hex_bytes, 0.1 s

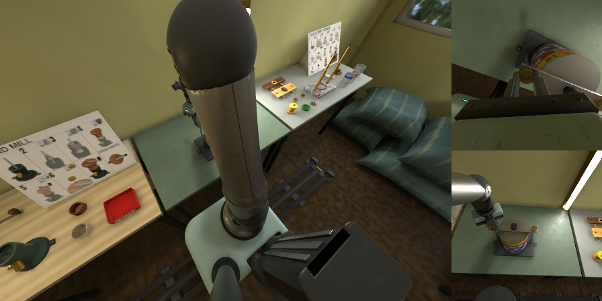R -121 499 481, -1 100 0, 45 0 89, 27. Camera 731, 0 84 54, 100 0 0

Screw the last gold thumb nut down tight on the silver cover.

8008008007FC800A78FFD
